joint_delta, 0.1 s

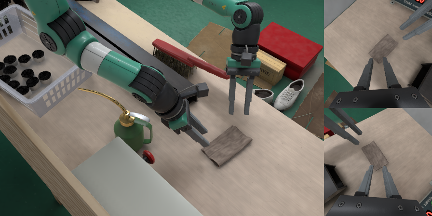R joints -12 12 79 -159 65 -42, 412 -33 79, 36 41 -84, 76 -65 0, 28. L joints -1 11 80 -156 69 -50, 420 98 79, 38 -39 -84, -72 -69 0, 28. Torso joints 356. Base. Camera 717 -462 852, -45 42 -79, 69 72 -1

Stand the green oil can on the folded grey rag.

R504491537497528507500 L506493537499531507500 B500500500
